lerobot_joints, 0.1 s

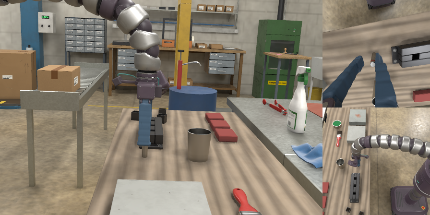R joints 14 27 -1 8 0 23 -13, 697 -159 959, -1 0 -100, 1 100 0, 44. Torso joints 380. Camera 709 -1291 1314, 3 98 -22, 100 -2 4
{"j1.pos": 14.5, "j2.pos": 26.9, "j3.pos": -0.8, "j4.pos": 7.8, "j5.pos": 0.2, "j6.pos": 22.8, "j7.pos": -12.6, "grip.pos": 38, "t1.pos": 380.0}

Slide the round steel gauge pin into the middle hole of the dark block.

{"j1.pos": 14.5, "j2.pos": 27.0, "j3.pos": -0.8, "j4.pos": 7.7, "j5.pos": 0.2, "j6.pos": 22.9, "j7.pos": -12.6, "grip.pos": 8, "t1.pos": 380.0}
